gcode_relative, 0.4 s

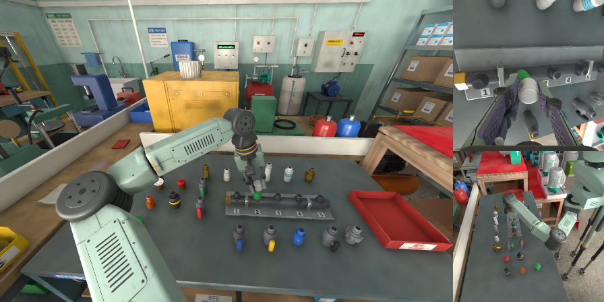R 669 -101 108, 0 -31 -95, -4 -95 31, 27. Base. Camera 246 0 516, 84 1 -54, 2 -100 0

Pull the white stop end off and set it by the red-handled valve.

G91 G1 X0.0 Y1.2 Z0.0 A-2.3 B0.0 C-0.1 S15.5
